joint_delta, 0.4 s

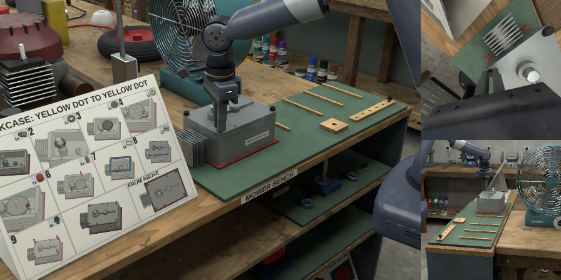R joints -21 43 70 0 67 -34, 548 187 130, 0 0 -100, 82 -57 0, 12. Torso joints 528. Base. Camera -48 1046 653, 52 -71 -48, -81 -59 0

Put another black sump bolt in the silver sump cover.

R500501500500500535496 B500500500
